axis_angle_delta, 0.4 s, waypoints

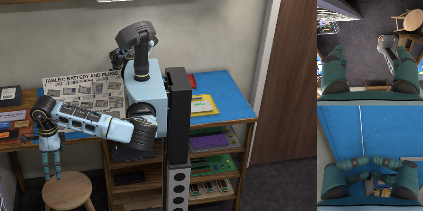R 135 -679 870, 0 0 -100, -5 100 0, 3, tips 19 -10 109, 19 10 109, -19 10 109, -19 -10 109. L 387 408 1288, 0 0 -100, 0 -100 0, 112, tips 19 66 131, 19 -66 131, -19 -66 131, -19 66 131. Base. Camera 177 1414 2227, -11 -80 -59, -99 13 1

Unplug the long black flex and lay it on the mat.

right position: 16.4 4.2 -0.3; rotation: 0.34 -0.93 0.11 0.2; gripper: 0.3; thumb: 0.0 0.0 0.0; index: 0.0 0.0 0.0; middle: 0.0 0.0 0.0; ring: 0.0 0.0 0.0
left position: 0.0 0.0 0.0; rotation: -0.83 -0.56 0.03 0.1
